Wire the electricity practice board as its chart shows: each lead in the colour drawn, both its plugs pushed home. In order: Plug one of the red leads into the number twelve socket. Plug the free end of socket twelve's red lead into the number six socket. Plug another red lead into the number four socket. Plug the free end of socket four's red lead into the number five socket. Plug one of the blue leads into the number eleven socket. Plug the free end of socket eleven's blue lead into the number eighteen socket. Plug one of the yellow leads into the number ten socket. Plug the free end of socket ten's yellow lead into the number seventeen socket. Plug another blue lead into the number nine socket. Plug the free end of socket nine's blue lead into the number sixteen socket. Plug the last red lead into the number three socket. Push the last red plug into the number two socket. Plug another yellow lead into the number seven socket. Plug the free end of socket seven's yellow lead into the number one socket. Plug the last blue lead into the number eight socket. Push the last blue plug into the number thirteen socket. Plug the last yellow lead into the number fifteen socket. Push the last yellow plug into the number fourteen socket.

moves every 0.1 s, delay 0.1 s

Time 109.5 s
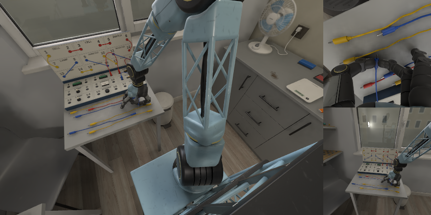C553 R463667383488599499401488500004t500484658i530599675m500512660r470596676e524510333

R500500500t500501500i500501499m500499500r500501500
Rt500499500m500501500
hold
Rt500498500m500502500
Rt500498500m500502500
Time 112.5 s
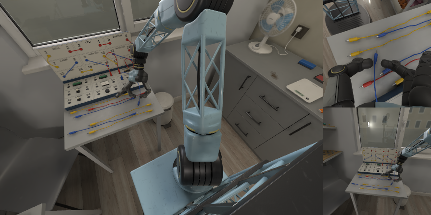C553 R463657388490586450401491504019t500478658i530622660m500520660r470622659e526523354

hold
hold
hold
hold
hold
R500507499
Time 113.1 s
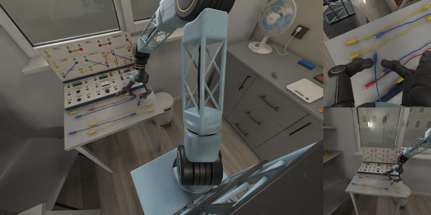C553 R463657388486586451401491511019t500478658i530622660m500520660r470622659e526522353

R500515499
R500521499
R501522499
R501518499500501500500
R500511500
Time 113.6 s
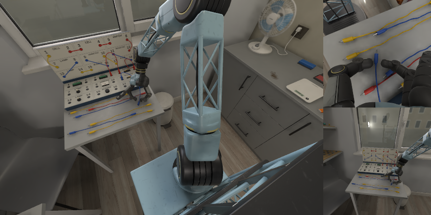C553 R463665388486586451401491511019t500478658i530622660m500520660r470622659e526525358

R500505500
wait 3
Rt500500501
hold
hold
R499501501t500503501i500503497m500496500r500502498
R499502502t500504501m500495500
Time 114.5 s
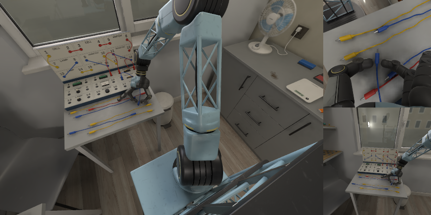C553 R463668388486586451401491512018t500478657i530622660m500520660r470622659e525526359

Rm500495500
Rt500504501m500495500r500503497
Rm500495500
Rt500503501m500495500
Rt500503500m500495500
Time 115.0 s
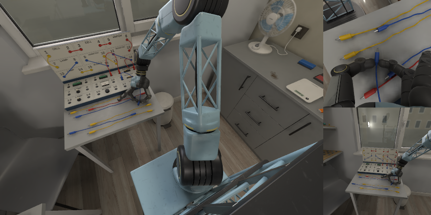C553 R463668388486586451401491512006t500483658i530621660m500513660r470622660e525527359

R499501500t500500499m500497498
R499497501t500501498i500501499m500495496r500501499
R499490502501499500500i500499500r500499501
R501476505505497500500t500504498i500499501m500495497r500498501
R501465512511495499500t500505498i500498502m500494498r500497503
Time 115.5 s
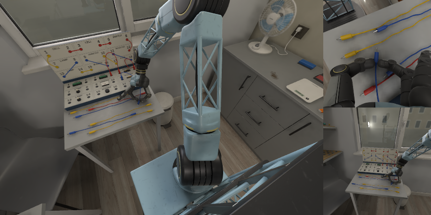C553 R463665389487587452401491511005t500482657i530618663m500511659r470620661e525526358

R500463527522491498500i500496503r500494505
R498468541531487498500t500505498i500494505m500493497r500492506
R497475548536485501500t500506498i500493505m500492496r500492506
R498481551538484503500t500506497m500491495r500493505
R499485549537485505500t500507496m500490494r500494504
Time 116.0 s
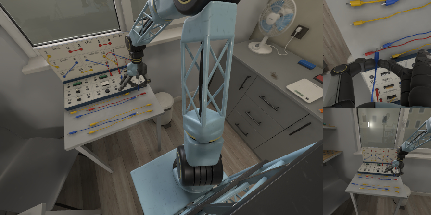C553 R462649409492600497401491486004t500483658i530610669m500511660r470611668e523512338

R499489545534486507500m500489494r500497502
R500495540529488507500t500508495m500488493e507495489
R499504532523491507500m500487493r500499500
R498511523516494506500t500509495
R498512514510497504500i500503498m500486492r500498501
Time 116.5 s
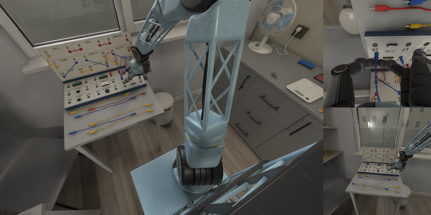C553 R461646431477587543408494461004t500484658i530606672m500511660r470606671e525508330

R500508507506499502500i500502498r500495503
Rr500494503
Rt500508495m500488493
Rt500506497i500503498m500492496r500496502
Rt500505497m500493496r500496502
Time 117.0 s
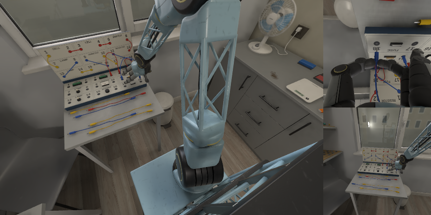C553 R461649434473583548409495459004t500484658i530602674m500511661r470600674e521509331

Ri500505497r500496502
hold
hold
R500500502495499497500
R500501502489499494500e514507517
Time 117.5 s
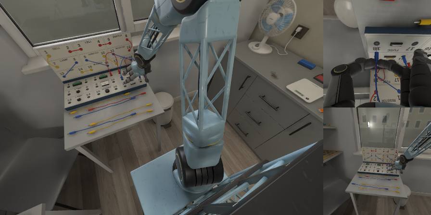C553 R461649434474584548409495459004t500484658i530607671m500511661r470596676e521509331

R500502503485499493500i500501499r500498500
R497501501485499493500t500506496m500491495
R499501501490500495500t500507496m500490495r500499500
R500500500496500498500t500508495m500489493
Rt500507496m500490495
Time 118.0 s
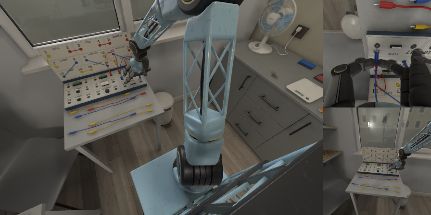C553 R461649434483594529409496459004t500484658i530603673m500511661r470594676e526513340

Rt500505497m500493496
hold
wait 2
R499504501
R498507502
R499507501
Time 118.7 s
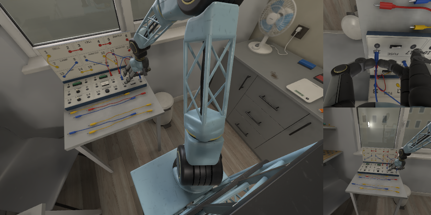C553 R461650435483594529409496459004t500484658i530603673m500511661r470595676e526514341

R500504500
hold
hold
hold
hold
R500501500
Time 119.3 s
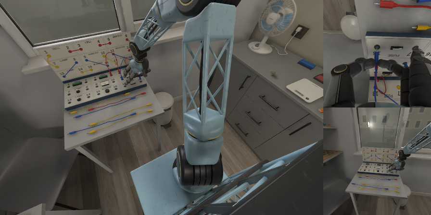C553 R461652435483594529409496459004t500484658i530603673m500511661r470595676e525515342

R500502500
R500502500
R500502500
R500502499
R500502499
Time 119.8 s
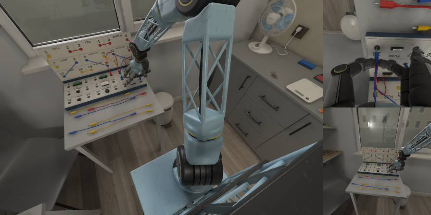C553 R461653435483594529409496459004t500484658i530603673m500511661r470595676e525515343

R501502498
Rt500506497m500492496
R501501498
Rt500506496m500491495
R501501498t500505497m500492496
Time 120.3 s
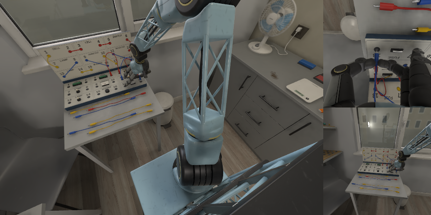C553 R461653434483594529409496459004t500484658i530603673m500511661r470595676e525515342

R501501498t500506496m500491495
R501501497
R501501497t500507496m500490494
R502501496t500506497m500491496
R502502495t500507496m500490494
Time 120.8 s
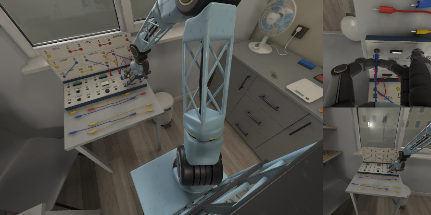C553 R461654433483594529409496459004t500484658i530603673m500511661r470595676e525514342

R502502495m500488494
R502501495t500508495m500487492
R502501495t500509494m500485491
R501501496t500510494m500484490
R501501498
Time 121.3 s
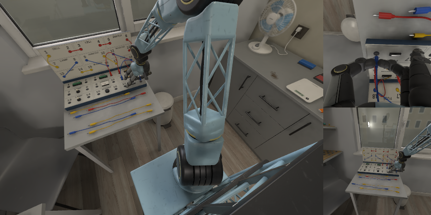C553 R462654430483594529409496459004t500484658i530603673m500511661r470595676e525513340

hold
hold
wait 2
R500503499t500511493m500481488
R501506499t500513492m500479486
R501508498
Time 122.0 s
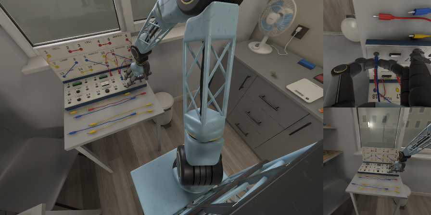C553 R462654430483594529409496459004t500484658i530603673m500511661r470595676e525513340

R501509498m500478486
R501510498
R501511499
R501511499
R501511499
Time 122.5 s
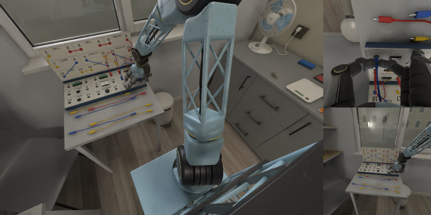C553 R463656429483594529409496459004t500484658i530604673m500512661r470595676e525514341

hold
R500509499500499498500
R500508499
hold
hold
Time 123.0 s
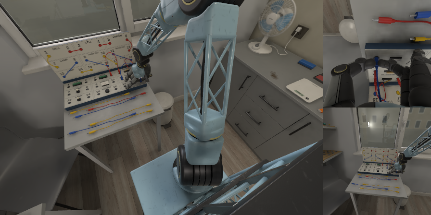C553 R463657429481594528409494459004t500484658i530605672m500512661r470595676e527514342

R500505499t500507497i500501500m500488494
R500503499500500497500t500501500m500499500
R500499501495499494500t500499500m500501500
R499495502489499492500i500498501
R499492504486499492500t500498500i500497502m500502500
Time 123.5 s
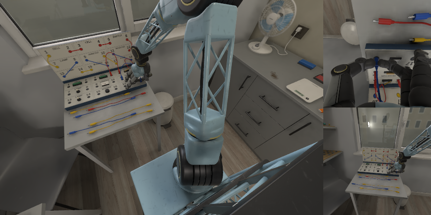C553 R463657429485596522409495459005t500484658i530606672m500512661r470595676e526515343

R499491504487499493500i500499501r500502499
R499494502492499496500t500495499i500501500m500505499r500504498
R499498501497500498500t500495500i500511492m500507499r500515492
Rt500497500i500509494m500505499r500517491
Ri500515489r500516490
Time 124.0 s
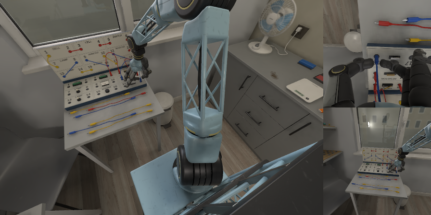C553 R463654430493600507409497459016t500479658i530607671m500518660r470603672e526519350

Ri500511491r500515490
Ri500507494r500513490
Ri500507494
Ri500507494
Rt500502500m500498500r500503497
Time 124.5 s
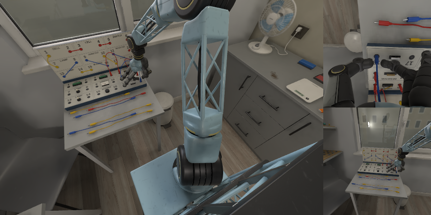C553 R463654430493600507409497459017t500479658i530621660m500519660r470621660e525519350

Rt500505500m500495500
R500499501m500495500
Rt500504500m500495500
Rt500504500m500495500
Rm500495500
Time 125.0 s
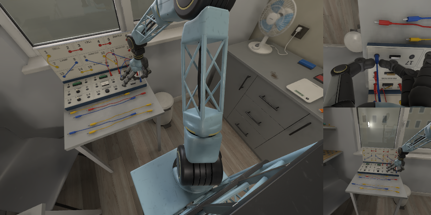C553 R463654430493600507409497459007t500483658i530625657m500514660r470621660e525519350

Rt500504500m500495500
Rt500500499m500499499
Rt500504497i500496503m500491495r500502498
Rt500509494i500493506m500484489r500498502
Rt500512492i500493506m500479486r500494505
Ri500492506r500492506
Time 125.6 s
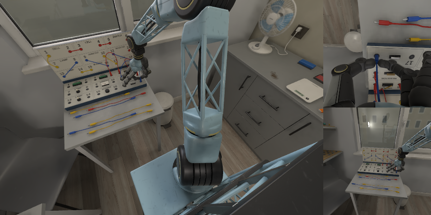C553 R463654430493600507409497459004t500484658i530621660m500512661r470619662e525519350

Rt500513492i500492506m500478486r500492506
Ri500492506r500493505
Ri500492505r500494504
Ri500492505r500495503
Ri500492505r500496503
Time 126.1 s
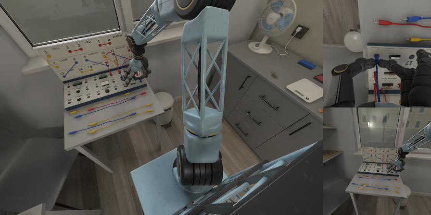C553 R463654430493600507409497459004t500485658i530609669m500512661r470609670e525519350

R500503499i500492505r500496502
R500505499i500492505
R500508500i500494503r500499500
R500510500i500497501r500497501
Rr500495502
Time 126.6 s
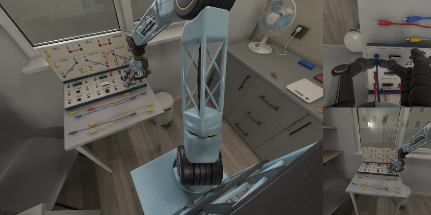C553 R463654430493599507409497459004t500485658i530598675m500512661r470604672e525519350

R501508500i500498500r500494503
Ri500497501r500494503
hold
hold
R501506500t500507496m500488494r500499500
R501505500t500501500i500501500m500499500r500502499
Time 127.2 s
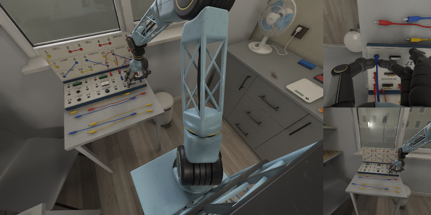C553 R463654430493599507409497459004t500484658i530595676m500512660r470596676e525519350

R501501500t500499500m500500501
R501497500m500501500
R501491500t500498500m500501500
R504485502t500498500m500501500e500494491
R513479507499500501500t500495500i500507496m500506500r500507497e502492488
R522473512499500502500t500493500i500516491m500508500r500516490e504491487
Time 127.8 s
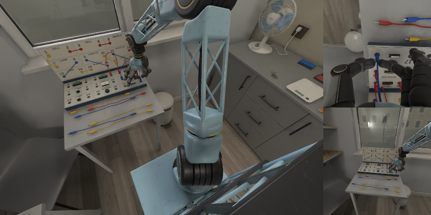C553 R464651430493600507409497459007t500483658i530596676m500513660r470598675e525518348

R531464515498500504500t500495500i500517490m500508499r500516490e503487481
R534457512498500505500i500516490m500505498r500514490e502486477
R527450503497500504500i500514489r500513490e503486474
R517449493496500503500i500511491m500499500r500510492e501486473
R498461479496500500500i500508494
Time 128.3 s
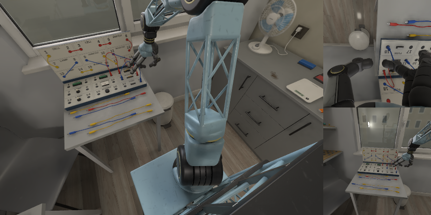C553 R478631435486599504410489459022t500477658i530616664m500523659r470617663e527511337

R481477466497499497500r500504497
R468492456497499494500
R464500452497500493500
R468504460497500494500
R476503471498500496500
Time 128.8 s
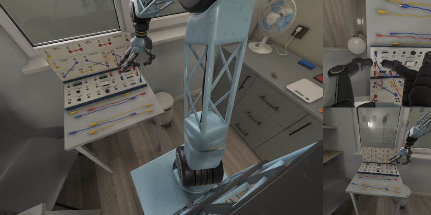C553 R468619417492600499409492459021t500477658i530624657m500521660r470625657e523505323

R487501485
hold
hold
hold
hold
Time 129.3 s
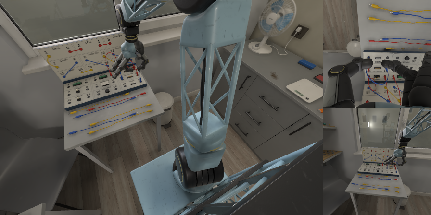C553 R462620409495600497409495459021t500477658i530624657m500521660r470625657e521505320

R494504494500494500500t500501500m500498500
R486508485500487500500m500497499r500499501
R474513473500479500500m500499500r500499500
R465516463500471500500t500501499m500498499
R460520456500466500500t500501500i500500499m500500501r500501499
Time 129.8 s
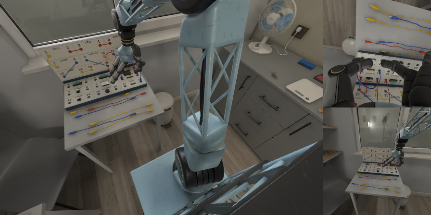C553 R456623403496600496418494443019t500478658i530624657m500519660r470624658e519505320

R457521454499464501500r500505496
R458521454499463501500i500501499r500505496
R459522455499463501500
R458522455499463501500
R456522455499464500500
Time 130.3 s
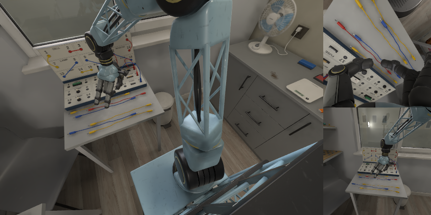C553 R433635378499600494472494404018t500478658i530625656m500519661r470625657e513506322

R456522455500466501500
R458524456500468501500
R462529460499474501500
R466532465499482501500
R475526474500490501500
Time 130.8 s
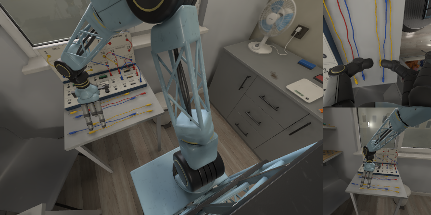C553 R411648355503600494533493406018t500478658i530625657m500519661r470623658e499513331

R485517484500495500500
R493508493
hold
R500500500500500501500
hold
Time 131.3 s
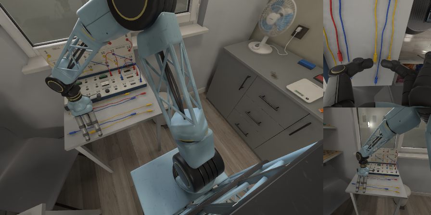C553 R403657347504600494543492410018t500478658i530625657m500519661r470623658e491518335

hold
hold
R500507500
R498515501500501500500
R497521501
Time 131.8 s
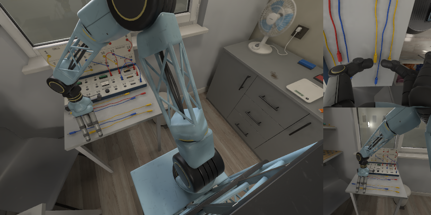C553 R402659347504600494543493410018t500478658i530625657m500519661r470623658e491518335

R498521501
R499517500
R499511500
R499505500
R500502500
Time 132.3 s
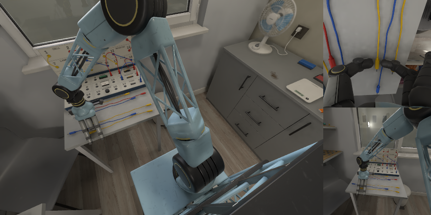C553 R401668347504600494542493410018t500478658i530625657m500519661r470623658e486523339

hold
hold
hold
R502499500t500503500m500496499
R503499500t500505500m500494499
hold
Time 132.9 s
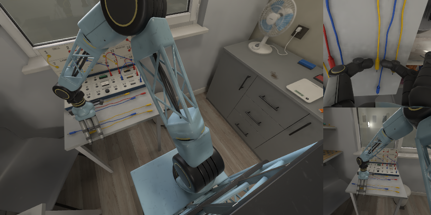C553 R402668347504600494542493410017t500479658i530625657m500519660r470623658e486523339

Rt500504500m500495500
Rt500503500m500495500
Rt500503500
Rt500504500m500501500
R501499500t500501498i500498502m500497498r500500499
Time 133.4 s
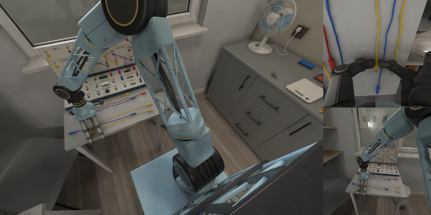C553 R402668347504600494542493410005t500484658i530625657m500512660r470623658e486523339

R501496500t500501498i500494505m500495497r500498502
R501489501500501500500t500502498i500493506m500493497r500497503
R503473503500504500500i500493506m500493497r500497502
R506457506500508500500t500504498i500492506r500497503
R510445510500518499500t500505498i500492506m500493497r500496503
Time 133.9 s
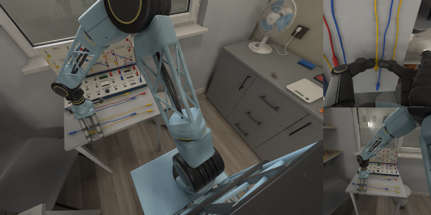C553 R403662347503600494540493408004t500484658i530619662m500511660r470619662e490520337

R513439515500530498500t500505497m500492496r500492505
R517435520499539497500t500506497i500493505m500491496r500493505
R520437522498544496500i500494504m500490495r500492505
R519451525497544494500t500507496i500494503m500489494r500492505
R518470528495540492500t500508496i500496503m500488494r500492505
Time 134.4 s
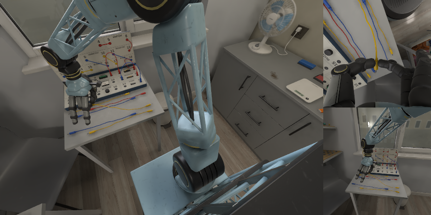C553 R411630356502600492483492402004t500484658i530609670m500511660r470610668e504508321

R517501535491534490500i500495503m500488493r500492505
R518527542487528488500i500494503r500493504
R518542544485524488500t500508495i500498501
R518544542484521490500i500498501e476535551
R517542540485518493500i500497501r500497501e470535541
